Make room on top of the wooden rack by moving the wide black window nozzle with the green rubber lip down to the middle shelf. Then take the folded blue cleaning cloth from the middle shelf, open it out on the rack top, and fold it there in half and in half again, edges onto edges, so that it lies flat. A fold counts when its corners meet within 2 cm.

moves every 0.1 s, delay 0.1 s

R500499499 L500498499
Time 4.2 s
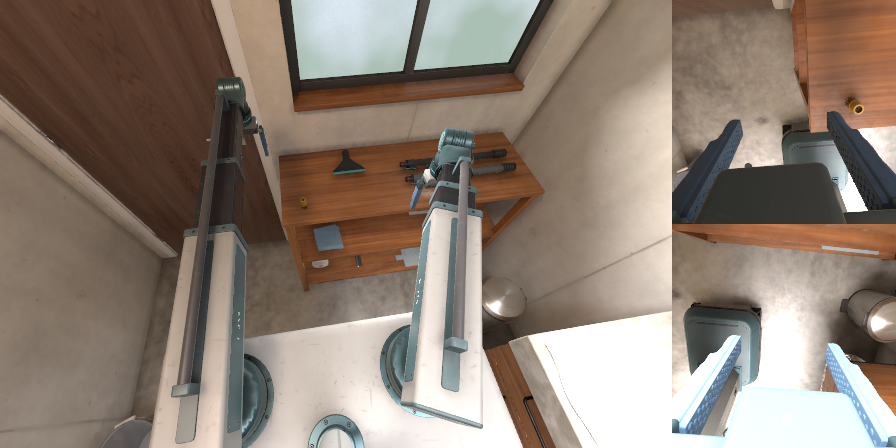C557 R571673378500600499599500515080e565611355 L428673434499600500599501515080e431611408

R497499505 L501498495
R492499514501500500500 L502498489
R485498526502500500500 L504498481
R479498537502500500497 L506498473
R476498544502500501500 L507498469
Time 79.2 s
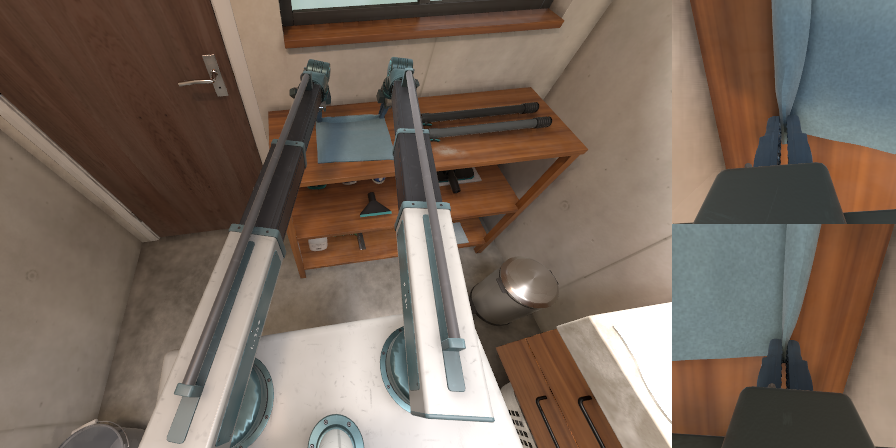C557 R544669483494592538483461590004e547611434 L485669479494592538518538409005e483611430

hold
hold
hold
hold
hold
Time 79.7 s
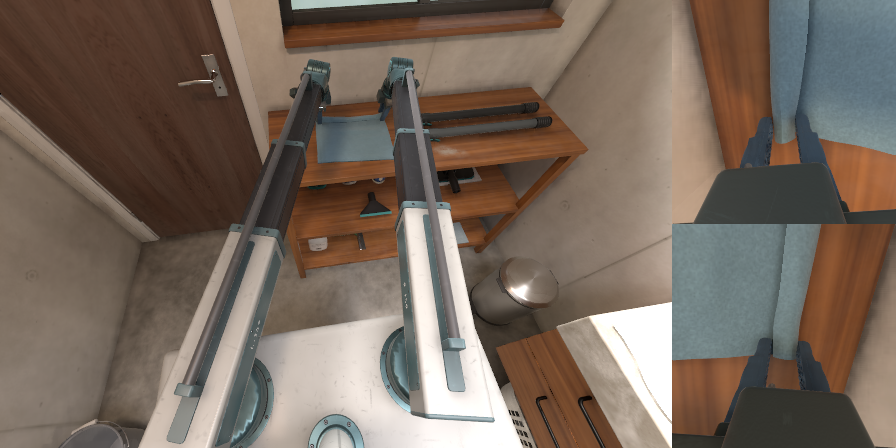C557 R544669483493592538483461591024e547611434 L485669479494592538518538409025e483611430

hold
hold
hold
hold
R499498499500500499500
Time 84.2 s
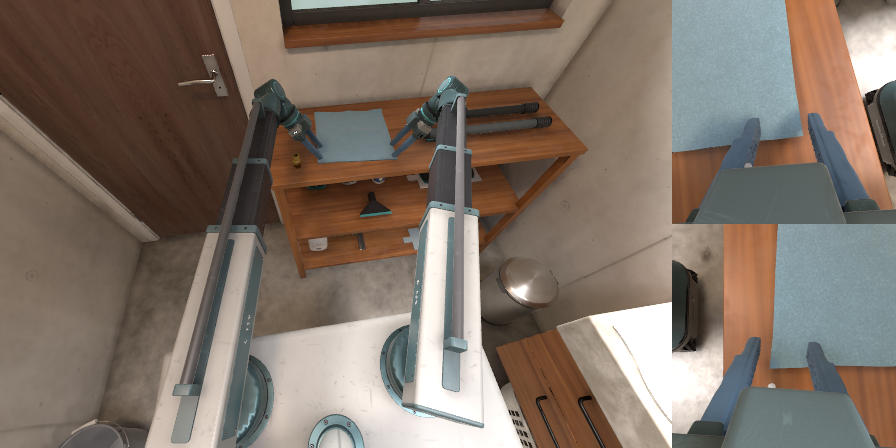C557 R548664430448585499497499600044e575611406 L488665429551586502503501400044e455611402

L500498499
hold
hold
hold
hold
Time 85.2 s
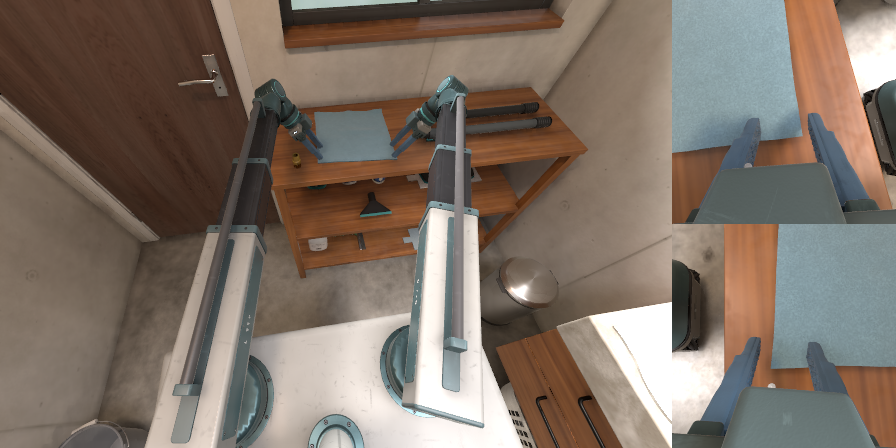C557 R549665430449586499498500600044e575611407 L488665429550586502503500400044e455611402

R502510501501499487500 L499510499499498512500
R502509501501499487500 L499509500499498512500
R502508501501500487500 L499508500500498513500
R502506501500500488500 L498507500500498512500
R501503500500500493500 L499503499500498507500
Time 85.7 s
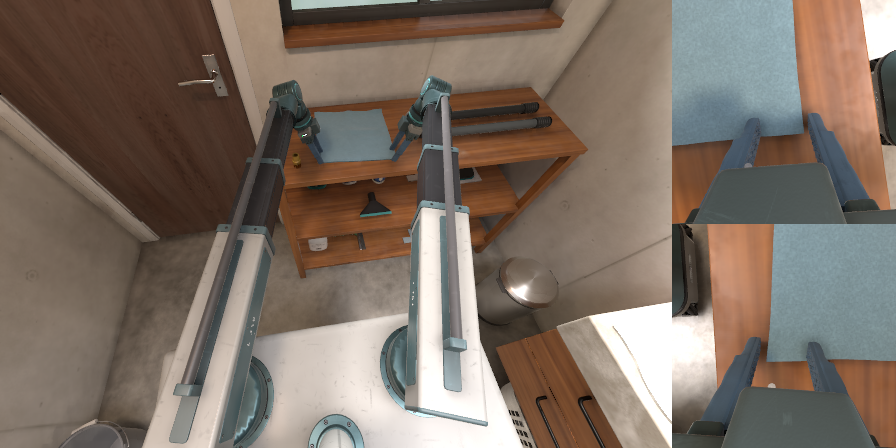C557 R550671431471596499497500600044e565611407 L488671429530596502507500400044e465611402

R500499499
hold
hold
R500498499500500499500
hold
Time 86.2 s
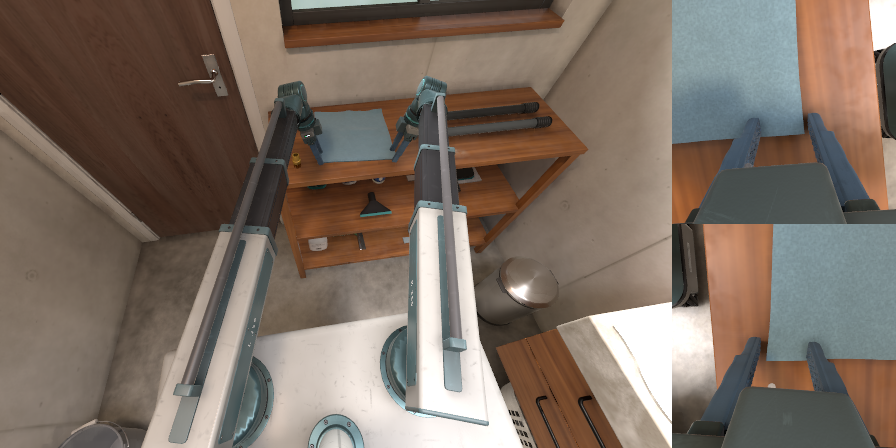C557 R550671431474597499497500600044e562611407 L488671429526597503508500400044e468611402

L500498499500500501500
R499498499500500499500 L500499499500500502500
R499499499500500498500
L500499499500500501500
hold
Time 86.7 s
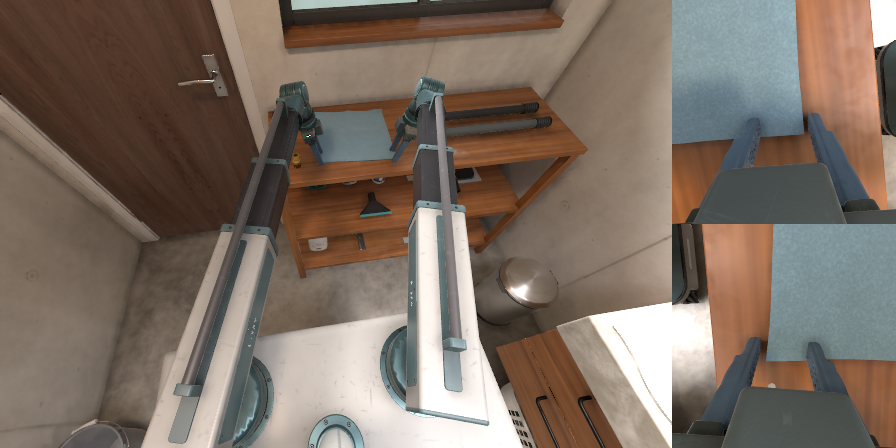C557 R550672431477597499497500600044e561611407 L488672429524597503508501400044e469611402

hold
hold
hold
R500499499500500499500 L499499499499500501500
R500499499500500497500 L499500499499500503500
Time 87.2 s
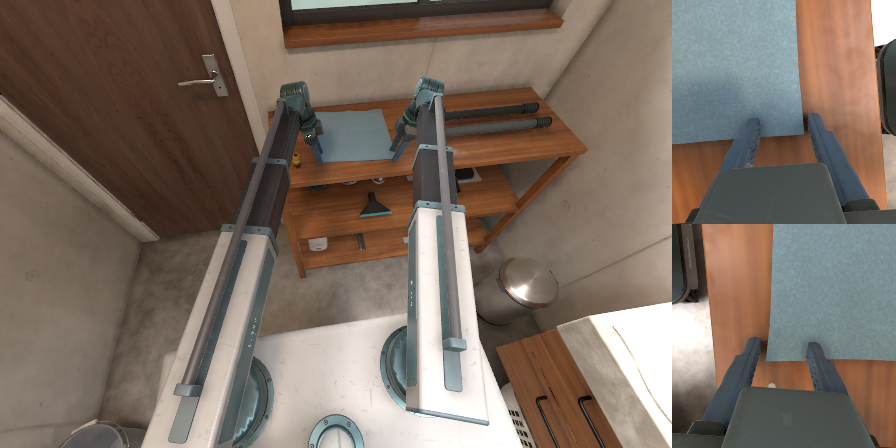C557 R550672431477597499497500600044e561611407 L488672429523597502508500400045e469611402

hold
hold
hold
R500499502500500500486 L500499502500500500485
R500499505500500500471 L499499505500500500470
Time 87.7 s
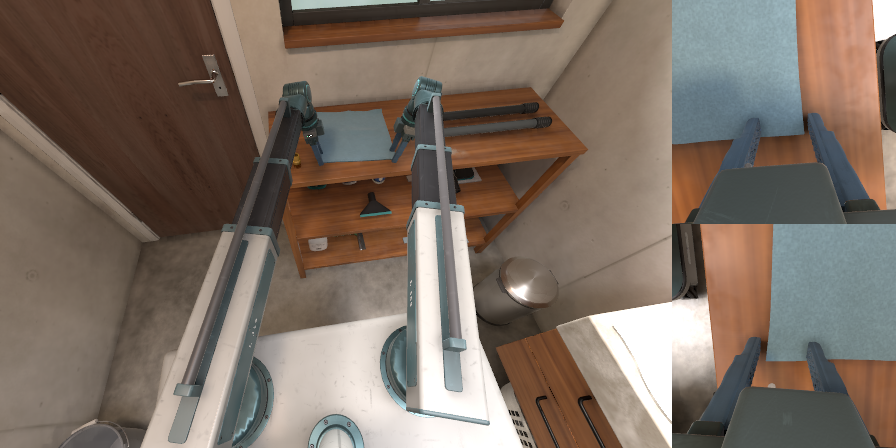C557 R550672431479598499497500600043e560611407 L488672429521598502508500400044e471611403

R499499507 L499499506
R499499507500500500460 L498499507500500500460
R499499506500500500490 L499498507500500500490
R499498505500500500492 L499498505500500500490
R499499503500500500495 L499498503500500500495
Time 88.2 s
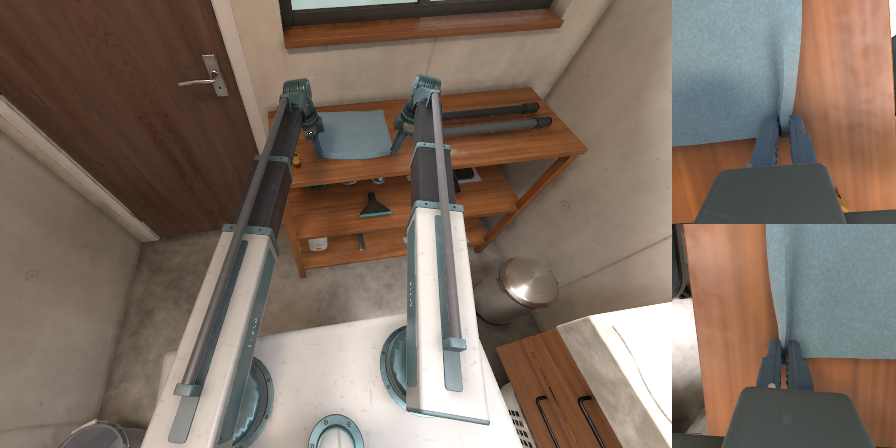C557 R550672435479598500497500600004e560611411 L488672433521598502508500400005e471611406

hold
hold
hold
R500498499 L499498500500500500490
hold
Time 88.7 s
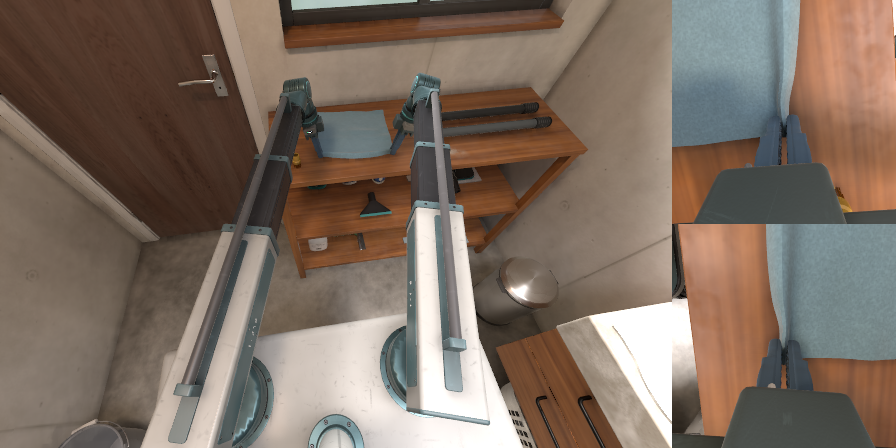C557 R550672436479598500497499600004e560611412 L488672433521598502508500400004e471611407

hold
R499499501505501499500 L499499502505499502500
R499498504511501498500 L499499504511499504500
R498496507518502496500 L499497507517498508500
R498491510524502495500 L498494510521497512500
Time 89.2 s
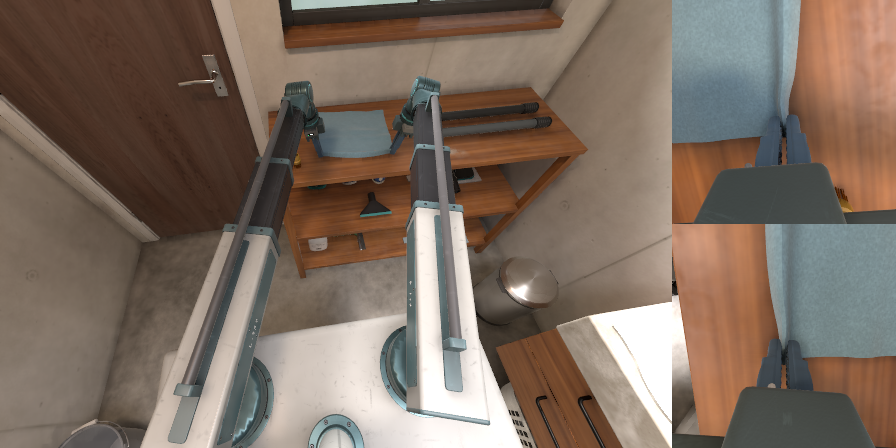C557 R550672437481598510498489599004e559611408 L488672435517598512509511401004e472611403

R498484510527502495500 L498488510524497514500
R498478511527503495500 L498481510525497513500
R498474515526503496500 L498475514525497512500
R497471520524501498500 L497472519524498510500
R496470528522500500500 L497470527522499507500
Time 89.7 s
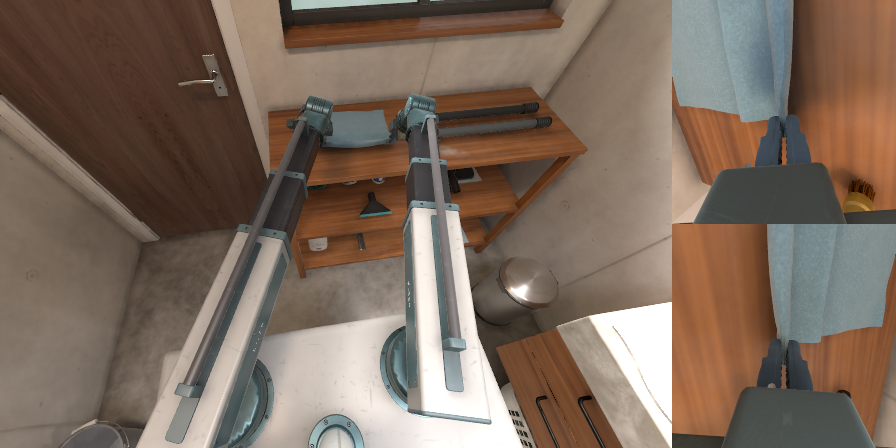C557 R549663445490583554499445584004e553611387 L487664442494585553506553416004e483611385

R494471534519500502500 L496471533520500504500
R494480537512500501500 L496479537513500503500
R494491537 L496489538506500501500
R494502537498499499500 L496500538499500500500
R495510536493499498500 L496509537493500499500
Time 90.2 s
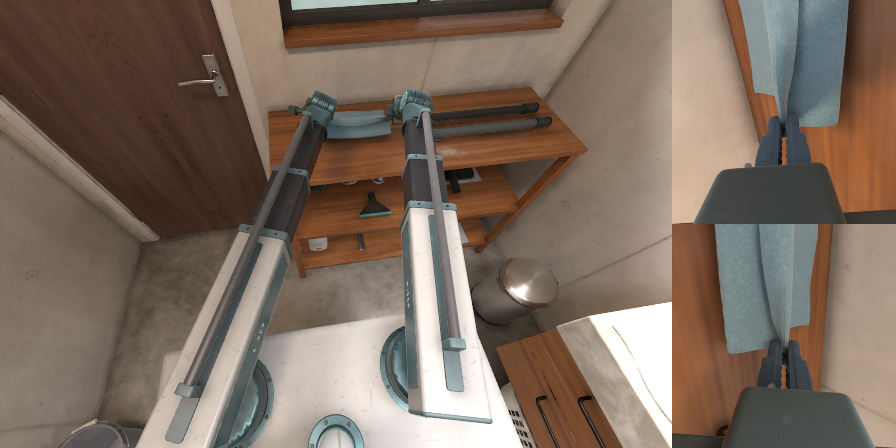C557 R546655464489570571499429570004e551611393 L485655461489570571503571430004e486611390

R495518534487499498500 L496517535487500498500
R495521529483500497500 L496521530483501497500
R496518522485500497500 L498518522485501497500
R497511514489500498500 L499511514489500498500
R499504506494500499500 L499504506494500499500
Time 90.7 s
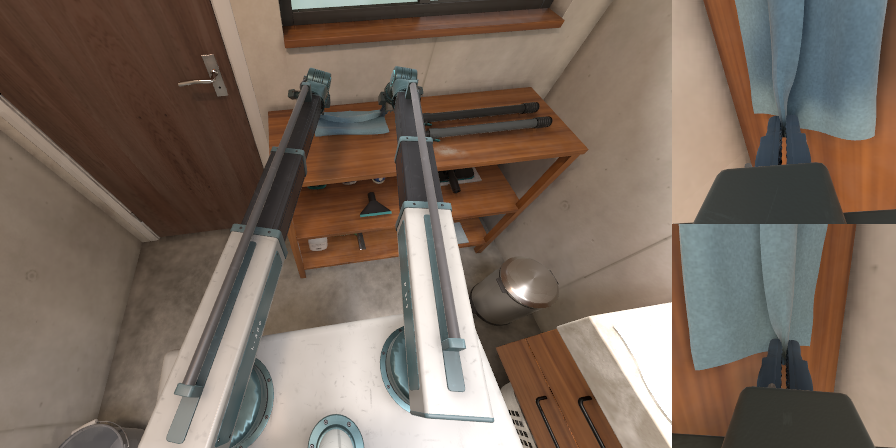C557 R544664480492585552496447585004e548611421 L484664477492585552505553415004e483611418

hold
hold
hold
hold
R499500501498500500500 L499500502498500500500
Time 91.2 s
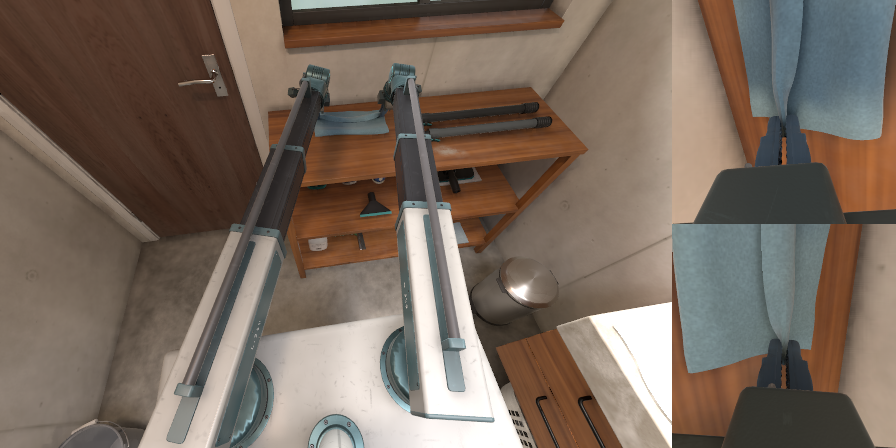C557 R544665481493587550496450587004e547611425 L484665478493587549505550413004e483611422

R499502503496500499500 L499502504496500500500
R499505503493499499500 L499505504493500499500
R500506502492500499500 L500506502492500499500
R500503500494500499500 L500503500494500499500
hold
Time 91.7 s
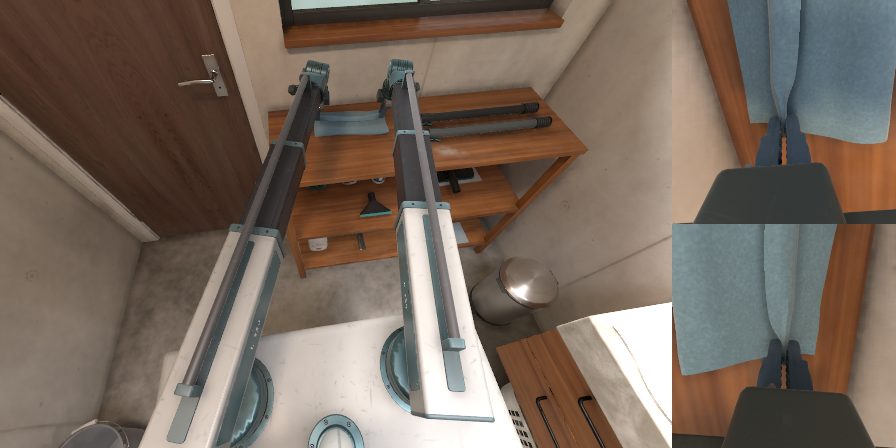C557 R544668482494591541495459591004e547611431 L484668480493591541505541409004e482611429

hold
hold
R500498499500500500520 L500498499500500500520
hold
hold
